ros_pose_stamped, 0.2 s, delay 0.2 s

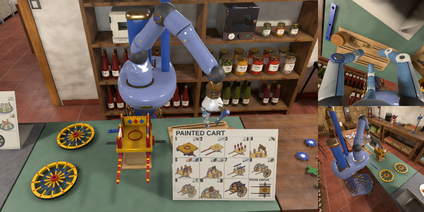R 416 338 187, 0 2 -100, -4 -100 -2, 41, tips 0 -28 147, 24 14 146, -25 14 147. Base. Camera 1283 94 937, -80 1 -60, 2 100 -2
pose: {position: {x: 0.4159, y: 0.3376, z: 0.1872}, orientation: {x: -1.000, y: 0.021, z: 0.000, w: 0.008}}
gripper: {position: 0.0408}
thumb: {thumb_x: 0.0000, thumb_y: -0.0284, thumb_z: 0.1466}
index: {index_x: 0.0243, index_y: 0.0144, index_z: 0.1463}
middle: {middle_x: -0.0248, middle_y: 0.0142, middle_z: 0.1466}
base: {forward: 0.0000, left: 0.0000, turn_left: 0.000}

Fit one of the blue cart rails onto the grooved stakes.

pose: {position: {x: 0.3901, y: 0.4289, z: 0.1475}, orientation: {x: -1.000, y: 0.027, z: 0.000, w: 0.006}}
gripper: {position: 0.0412}
index: {index_x: 0.0236, index_y: 0.0138, index_z: 0.1461}
middle: {middle_x: -0.0249, middle_y: 0.0142, middle_z: 0.1465}
